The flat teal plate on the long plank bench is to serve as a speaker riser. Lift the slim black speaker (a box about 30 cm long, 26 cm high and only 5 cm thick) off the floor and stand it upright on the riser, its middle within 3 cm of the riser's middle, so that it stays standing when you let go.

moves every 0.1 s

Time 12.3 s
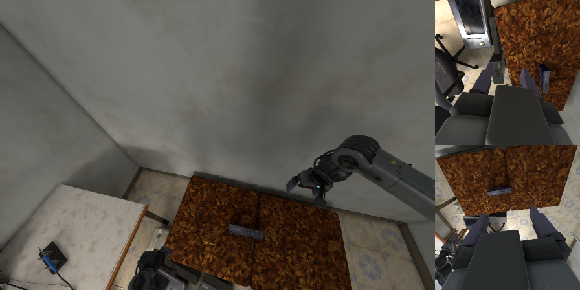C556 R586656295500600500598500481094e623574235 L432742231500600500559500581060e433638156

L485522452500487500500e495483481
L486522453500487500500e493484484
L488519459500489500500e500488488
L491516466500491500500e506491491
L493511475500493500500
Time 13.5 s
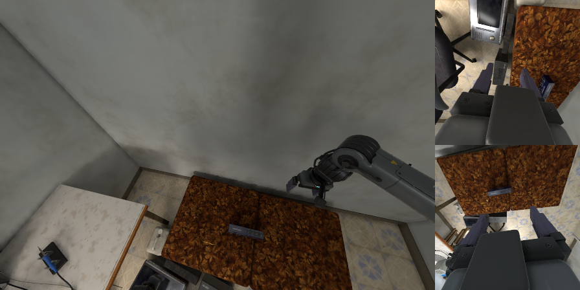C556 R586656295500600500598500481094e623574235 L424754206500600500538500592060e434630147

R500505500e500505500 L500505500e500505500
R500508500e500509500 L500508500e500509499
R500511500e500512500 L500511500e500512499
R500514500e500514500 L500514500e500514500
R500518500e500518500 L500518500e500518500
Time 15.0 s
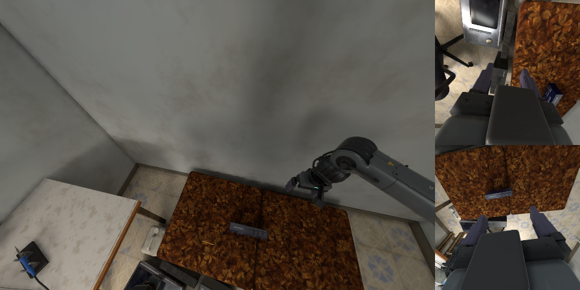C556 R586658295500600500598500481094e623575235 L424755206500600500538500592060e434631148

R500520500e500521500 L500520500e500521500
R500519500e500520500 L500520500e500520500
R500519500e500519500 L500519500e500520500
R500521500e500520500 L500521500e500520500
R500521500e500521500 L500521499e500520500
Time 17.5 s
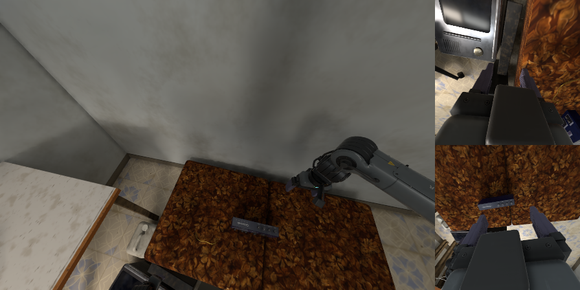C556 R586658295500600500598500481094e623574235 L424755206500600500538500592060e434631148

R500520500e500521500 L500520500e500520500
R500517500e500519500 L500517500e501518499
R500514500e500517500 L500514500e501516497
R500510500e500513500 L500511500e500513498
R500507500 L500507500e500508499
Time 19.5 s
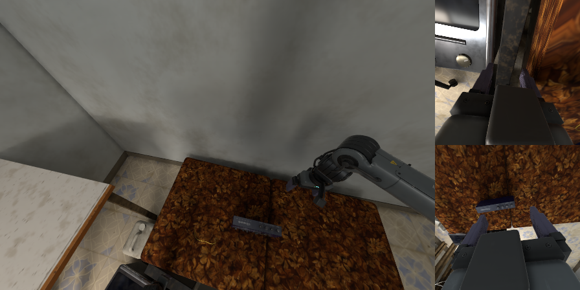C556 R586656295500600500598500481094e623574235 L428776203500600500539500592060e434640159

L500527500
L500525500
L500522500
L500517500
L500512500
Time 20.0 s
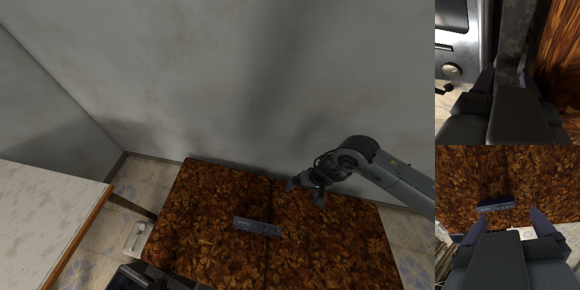C556 R586656295500600500598500481094e623574235 L428787204500600500539500592060e433648170

L500506499
L500502499
hold
hold
L500500501
L500502501
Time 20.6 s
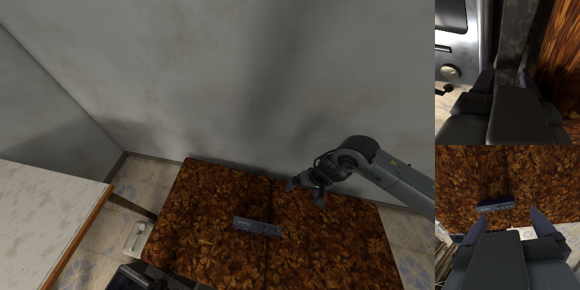C556 R586657295500600500598500481094e623574235 L428788203500600500539500592060e432649172

L500505501
L500506501
L500506501
L500506500
L500505500
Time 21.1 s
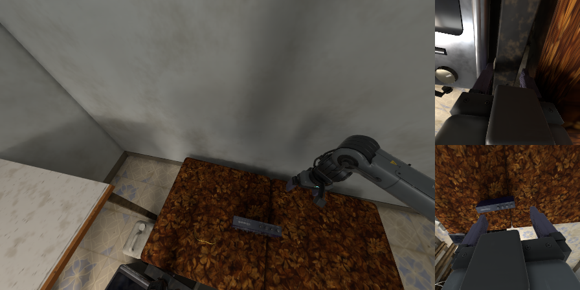C556 R586657295500600500598500481094e623574235 L428792204500600500539500592060e432651175

L500505500
L500506501
L501506501
L501505502
L501505501
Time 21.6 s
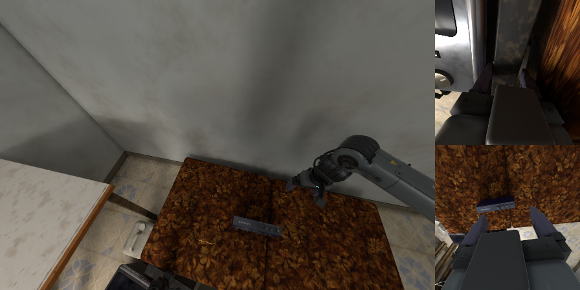C556 R586657295500600500598500481094e623574235 L428794204500600500539500592060e432652180

L500499500
hold
hold
hold
hold
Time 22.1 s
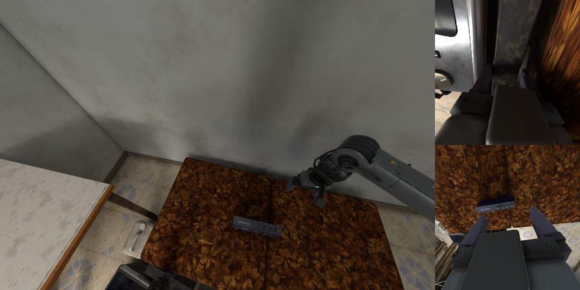C556 R586657295500600500598500481094e623574235 L428794204500600500539500592060e432652179

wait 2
L500501499
L500503499
L500504499
L500504500
L500504501
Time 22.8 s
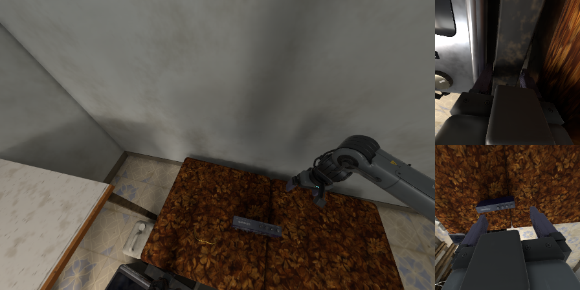C556 R586657295500600500598500481094e623574235 L428796204500600500539500592060e432653181

L500504501
L500504501
L500504500
hold
hold
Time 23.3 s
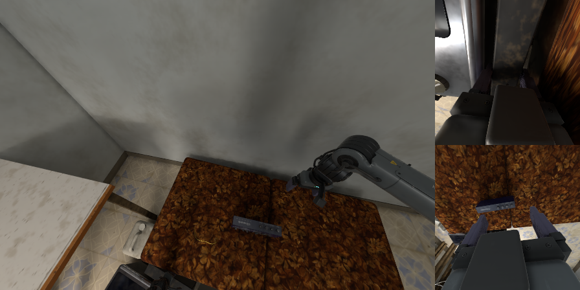C556 R586657295500600500598500481094e623574235 L428798204500600500539500592060e431654185

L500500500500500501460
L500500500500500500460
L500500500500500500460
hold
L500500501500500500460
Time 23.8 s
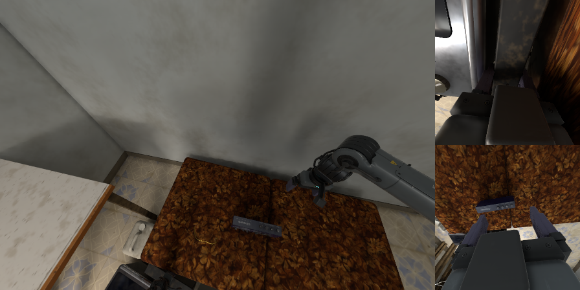C556 R586657295500600500598500481094e623574235 L428798204500600500539500592054e432654185

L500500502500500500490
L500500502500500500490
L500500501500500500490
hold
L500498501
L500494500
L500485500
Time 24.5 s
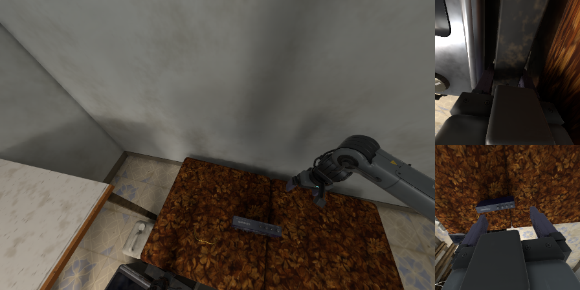C556 R586656295500600500598500481094e623574235 L428797204501600499539500592054e432654184

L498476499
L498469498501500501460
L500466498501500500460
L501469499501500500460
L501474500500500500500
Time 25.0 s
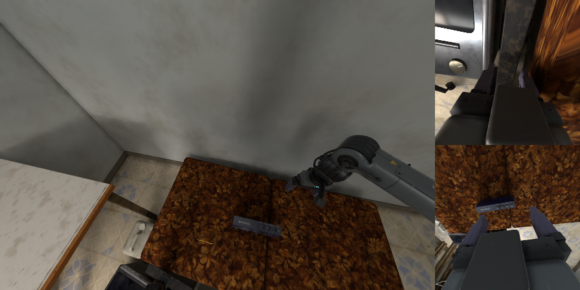C556 R586657295500600500598500481094e623574235 L428780204500600500539500592056e434645165

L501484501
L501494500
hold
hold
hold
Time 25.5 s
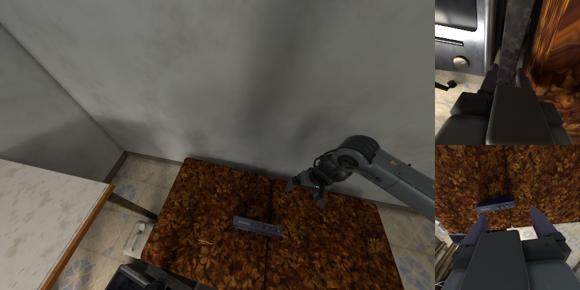C556 R586657295500600500598500481094e623574235 L428777204500600500539500592035e435642161

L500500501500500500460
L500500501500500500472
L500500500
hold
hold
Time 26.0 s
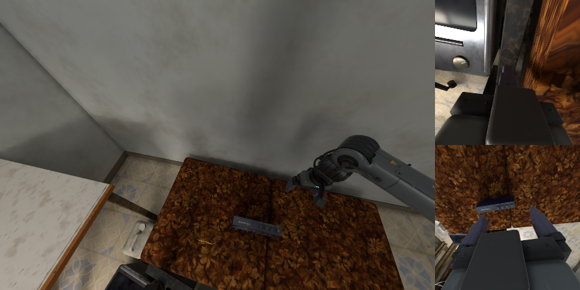C556 R586657295500600500598500481094e623574235 L428777204500600500539500592000e435642161

hold
L500500500500500500540
L500500500500500500540
L500500500500500500540
L500500500500500500540
L500500500500500500540
L500500500500500500540
L500500500500500500540
L500500500500500500540
L500500500500500500540
L500500500500500500540
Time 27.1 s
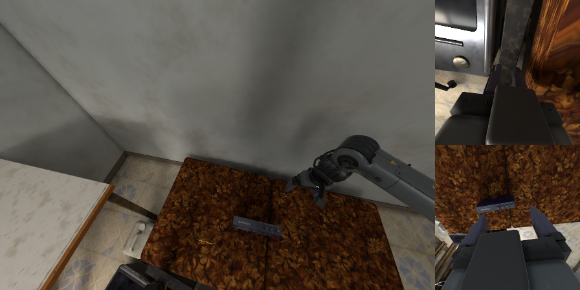C556 R586657295500600500598500481094e623574235 L428777204500600500539500592035e435642161

hold
hold
hold
hold
L500502500
L501509501
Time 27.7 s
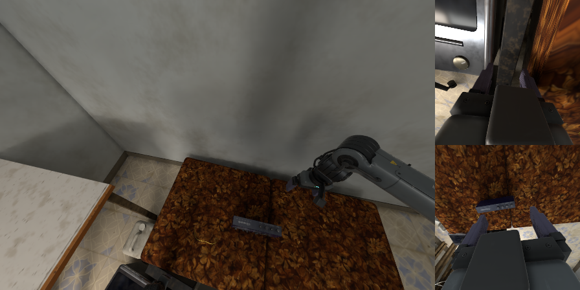C556 R586657295500600500598500481094e623574235 L428778204500600500539500592060e435642162

L501515501
L500519502
L500520501500501500500
L500517500
L500511500500500500500
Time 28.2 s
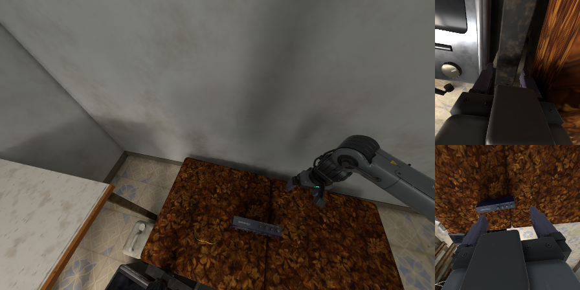C556 R586657295500600500598500481094e623574235 L428787204500600500540500592060e433648170

L500505500
hold
hold
hold
L500502500
L500504500
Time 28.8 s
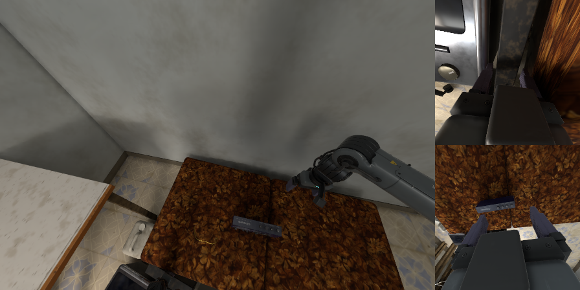C556 R586657295500600500598500481094e623574235 L428789204500600500540500592060e433649172

L499505500
L500506500
L500506500
L500505500
L500505500
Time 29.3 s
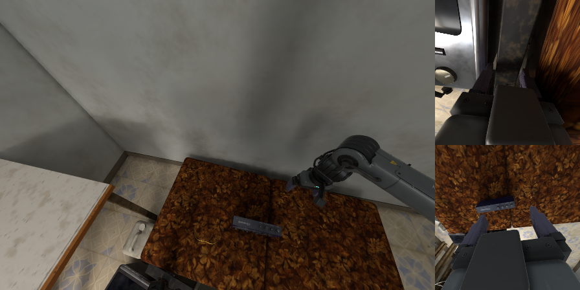C556 R586657295500600500598500481094e623574235 L428792204500600500540500592060e433651176

L500506500
L499506499
L499505500
L500505501
L501506500
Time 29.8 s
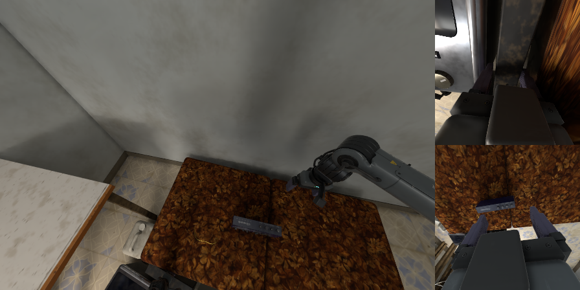C556 R586657295500600500598500481094e623574235 L428795204500600500540500592060e432652180

L501506500
L500506500
L500505500
L500503500
hold
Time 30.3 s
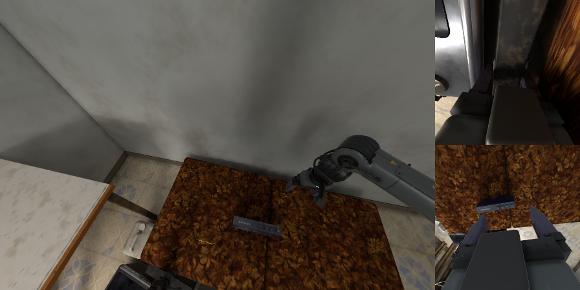C556 R586657295500600500598500481094e623574235 L428798204500600500540500592060e432654185

L500501500
hold
hold
L500500500500500500460
L500500500500500500460
L500500500500500500460
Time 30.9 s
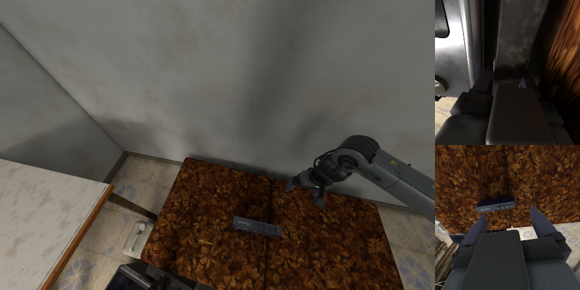C556 R586657295500600500598500481094e623574235 L428798204500600500540500592060e432654185

hold
hold
L499500499500500500490
L499500499500500500490
L499500499500500500490
hold
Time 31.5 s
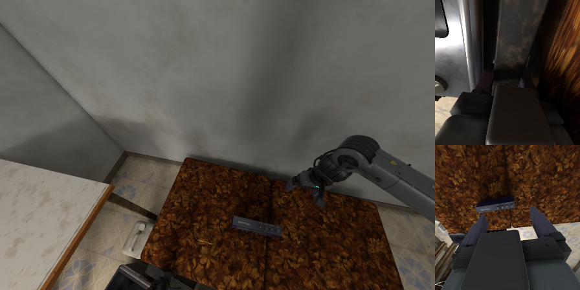C556 R586657295500600500598500481094e623574235 L428798204500600500540500592054e432654185

L499497498
L499493498
L499485499
L499476501
L499464500
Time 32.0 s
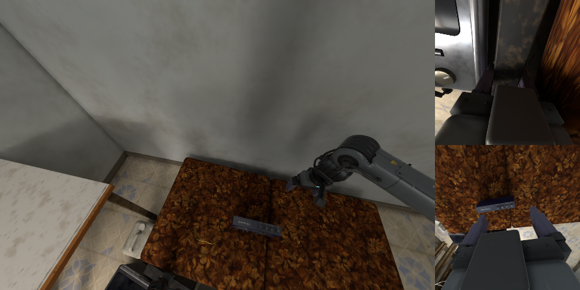C556 R586656295500600500598500481094e623574235 L428791204500600499540501592054e433651177

L499459500e502479457
L499464500e500482467
L499471502e502487477
L499480503e502493486
Le501498494
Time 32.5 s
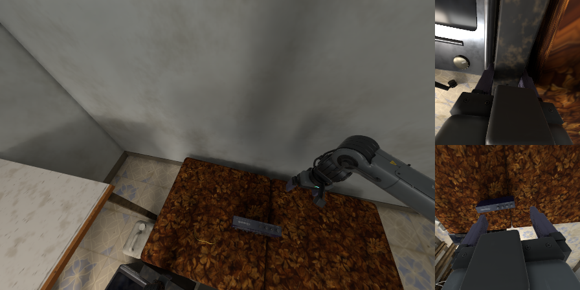C556 R586657295500600500598500481094e623574235 L428777204500600500540500592054e434642161

hold
hold
hold
hold
L499496502
L498497502
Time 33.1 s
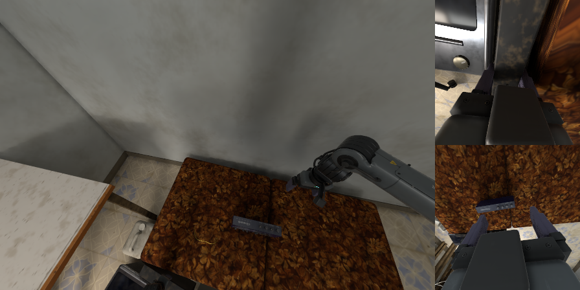C556 R586657295500600500598500481094e623574235 L428777204500600500540500592054e434642161

hold
hold
hold
hold
hold
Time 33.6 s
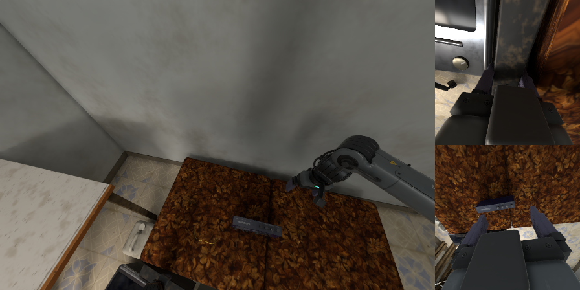C556 R586657295500600500598500481094e623574235 L428778204500600500540500592054e433643162

R499498500 L499493500
R499495500e500495500 L499490500e501492496
R499491500e500491500 L499487500e501489497
R500489500e500488500 L499484501e501486498
R500486501e500485500 L499481501e501483497
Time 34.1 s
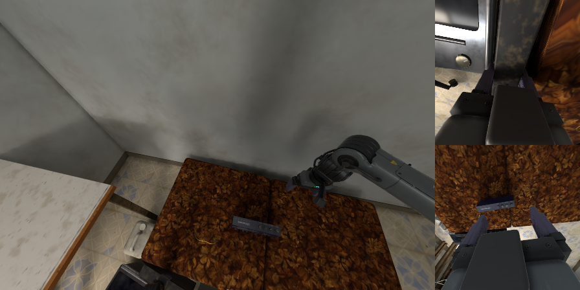C556 R586656295500600500598500481094e623574235 L428777204501600500540500592054e434642161

R499482501e500482500 L499478501e500479497
R499479500e500480500 L499475500e500477497
R499477500e500478500 L499473500e501475496
R500475500e500476500 L499470500e502474493
R500475500e500477500 L499470501e502474493
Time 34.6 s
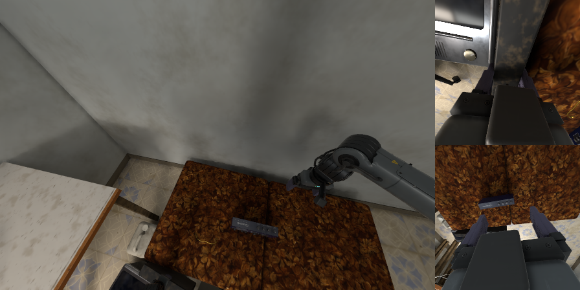C556 R586655295500600500598500481094e623574235 L428776204500600500540500592054e434642161

R499477500e500478500 L499472501e501475495
R499479500e500479500 L499475500e500477497
R499480500e500479500 L498476500e500477497
R499480500e500480500 L498476500e501478497
R499481500e500481500 L499477500e501478497
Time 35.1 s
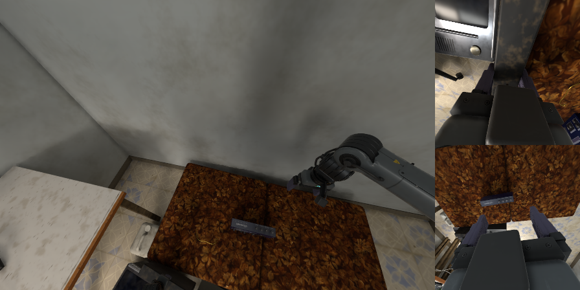C556 R586655295500600500598500481094e623573235 L428776204500600500540500592054e434642160

R499481500e500481500 L500476500e501477496
R500481500e500480500 L499476500e500478497
R500479501e500479500 L499475500e501477496
R499480500e500480500 L498475501e501477496
R499481500e500481500 L499476501e501478497
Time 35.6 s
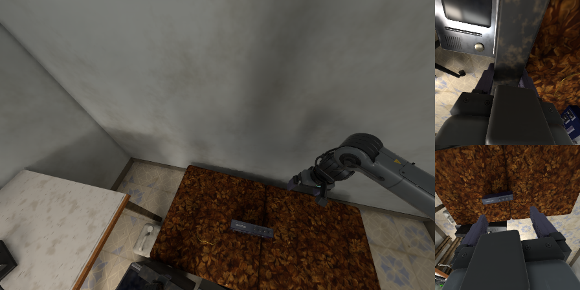C556 R586654295500600500598500481094e623573235 L428775204500600500540500592054e434641160

R500481500e500481500 L499477500e501478497
R500481500e500480500 L499476500e500478497
R499481500e500480500 L499476500e500477497
R499480500e500480500 L499476500e501477498
R499479501e500479500 L499475501e501476497
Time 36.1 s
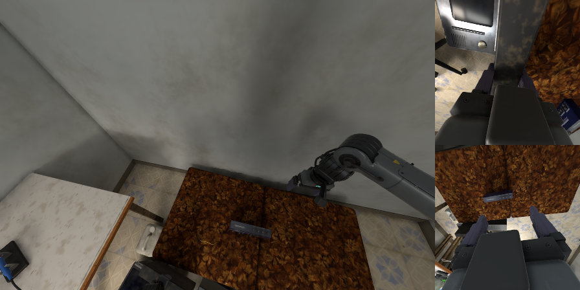C556 R586655295500600500598500481094e623574235 L428776204500600500540500592054e434642160

R500479501e500479500 L499474501e501476497
R500478500e500478500 L499474500e501476496
R499479500e500479500 L499475500e501477496
R499481500e500480500 L499476500e501478497
R499480500e500480500 L499475500e501477496
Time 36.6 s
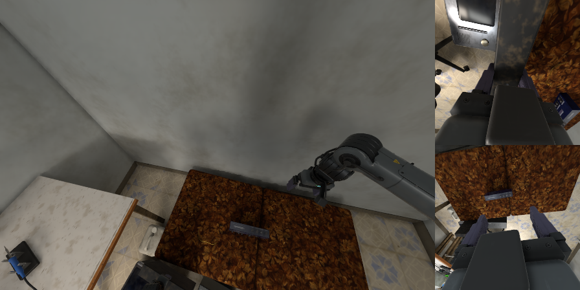C556 R586655295500600500598500481094e623573235 L428776204500600500540500592054e434642160

R500480500e500480500 L499475500e500477496
R500481500e500480500 L499476500e500478497
R500480500e500480500 L499476500e501478497
R499479500e500480500 L499475501e501477496
R499481500e500480500 L499476501e501478497
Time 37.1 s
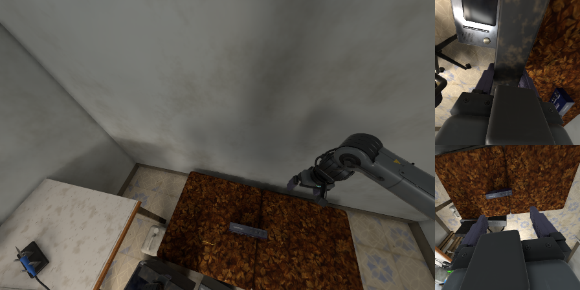C556 R586655295500600500598500481094e623573235 L428776204500600500540500592054e434641160

R499481500e500480500 L499477500e501478498
R499479500e500480500 L499475500e501477497
R500478501e500479500 L500474500e501476496
R500479500e500479500 L500474500e500476496
R499480500e500479500 L499476500e500477497
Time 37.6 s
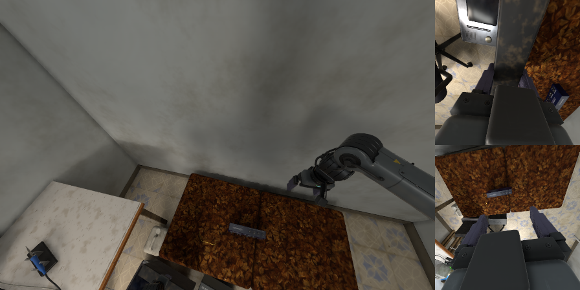C556 R586655295500600500598500481094e623573235 L428776204500600500540500592054e434641160

R499481500e500480500 L498476500e501477497
R499480500e500480500 L498475501e501477497
R500479500e500479500 L500474501e501476496
R500480500e500479500 L500476500e500477497
R500483500e500481500 L499479500e500479499
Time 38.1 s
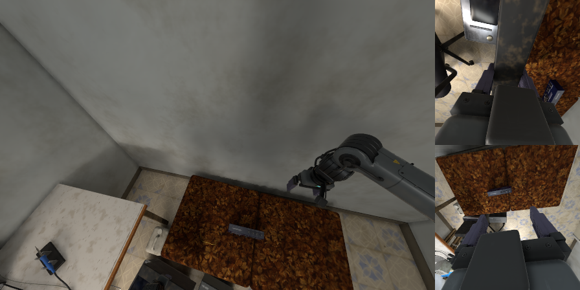C556 R586655295500600500598500481094e623573235 L428776204501600500540500592054e434642160

R499487500e500483501 L498482500e500481501
R499490500e500487501 L499485501e501485500
R500493500e500492500 L500488501e500494500
R500496500
hold
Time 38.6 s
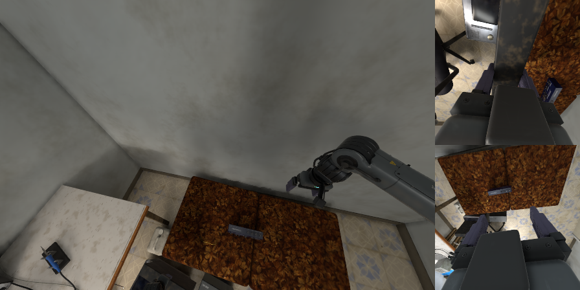C556 R586657295500600500598500481094e623574235 L428778204501600500540500592054e433643162

hold
hold
hold
L500487506
L501479512
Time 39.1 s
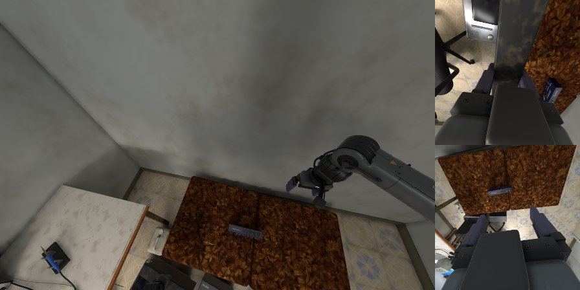C556 R586657295500600500598500481094e623574235 L428776204500600499540500592054e434642161

L504471521
L505465527e493492490
L506460532502497501500e492493491
R499500501 L505457536502494501500e502495493
L508457538502492500500e501498497
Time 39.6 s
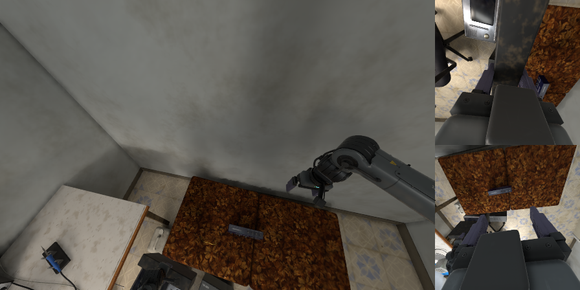C556 R586657295500600500598500481094e623574235 L431759219499600499535502594054e433639157

L510458539502491499500e496501501
L507458540502491501500e499504505
L507459541502491501500e502507509
L509460543502491500500e500510513
L509462544502491499500e498512517
